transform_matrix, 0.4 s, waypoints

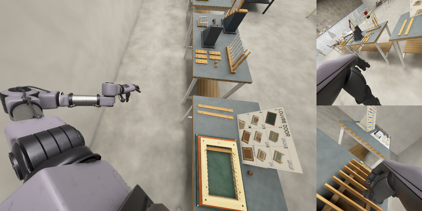R 27 -652 92, 6 4 -100, -82 -57 -7, 14, tips 15 32 124, 22 61 126, 5 61 126, -11 40 66, -27 37 59. L 361 437 260, 0 0 -100, -100 0 0, 96, tips 15 12 123, 26 -105 124, 5 -106 125, -16 -106 122, -40 -102 103. Base. Camera 204 40 954, 30 27 -92, 67 -74 0
right matrix: 0.575 -0.816 0.062 0.027 -0.818 -0.574 0.037 -0.652 0.005 -0.072 -0.997 0.092; gripper: 0.014; thumb: 0.015 0.032 0.124; index: 0.022 0.061 0.126; middle: 0.005 0.061 0.126; ring: -0.011 0.040 0.066; little: -0.027 0.037 0.059
left matrix: 0.000 -1.000 0.000 0.361 -1.000 0.000 -0.001 0.437 0.001 0.000 -1.000 0.260; gripper: 0.096; thumb: 0.015 0.012 0.123; index: 0.026 -0.105 0.124; middle: 0.005 -0.106 0.125; ring: -0.016 -0.106 0.122; little: -0.040 -0.102 0.103
base: 0.000 0.000 0.000

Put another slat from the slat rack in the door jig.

right matrix: 0.570 -0.821 -0.041 -0.051 -0.822 -0.569 -0.031 -0.704 0.003 0.051 -0.999 0.078; gripper: 0.015; thumb: 0.014 0.032 0.124; index: 0.021 0.061 0.126; middle: 0.005 0.062 0.125
left matrix: 0.000 -1.000 0.000 0.361 -1.000 0.000 0.000 0.437 0.000 0.000 -1.000 0.260
base: 0.000 0.000 -0.001
